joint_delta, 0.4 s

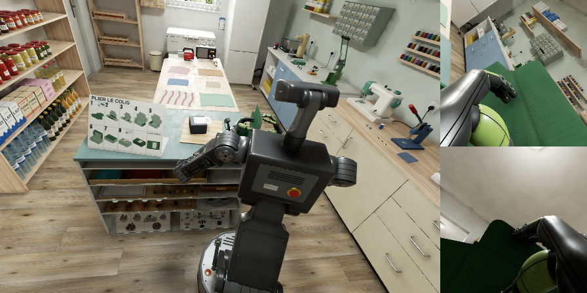R joints 35 -2 -17 64 133 -82 -86, 466 67 1067, -21 98 -4, -1 3 100, 96, tips 15 -13 123, 21 101 126, 4 106 125, -13 107 122, -28 104 102. L joints 6 38 -18 118 62 -12 74, 489 117 1060, 28 -95 14, -96 -28 1, 96, tips 16 28 116, 21 -86 125, 4 -85 126, -17 -142 101, -37 -122 87. Torso joints 441. Base. Camera -583 192 1701, 77 7 -63, 19 -97 12

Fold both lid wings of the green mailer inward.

R499502501504500501503500t500500500i500504498m500500500r500499500l500500500 L500497500500497498500499t500500500i500500500m500500500r500501501l500500500 B500500500
